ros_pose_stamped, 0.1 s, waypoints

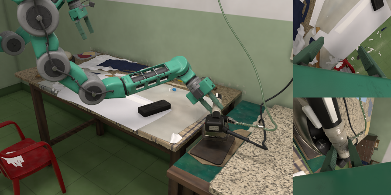R 469 -669 906, 6 -78 -63, 17 -61 77, 30. L 452 89 1116, 22 -26 -94, -86 -51 -6, 104. Camera -467 -1042 1449, 70 56 -44, 63 -78 0
right_pose: {position: {x: 0.4691, y: -0.6686, z: 0.9057}, orientation: {x: 0.898, y: 0.091, z: -0.009, w: 0.431}}
right_gripper: {position: 0.0303}
left_pose: {position: {x: 0.4516, y: 0.0888, z: 1.1161}, orientation: {x: 0.854, y: -0.491, z: 0.160, w: 0.058}}
left_gripper: {position: 0.1040}

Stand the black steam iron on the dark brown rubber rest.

right_pose: {position: {x: 0.4710, y: -0.6788, z: 0.8645}, orientation: {x: 0.893, y: 0.106, z: 0.004, w: 0.437}}
right_gripper: {position: 0.0000}
left_pose: {position: {x: 0.4522, y: 0.0876, z: 1.1158}, orientation: {x: 0.854, y: -0.491, z: 0.159, w: 0.058}}
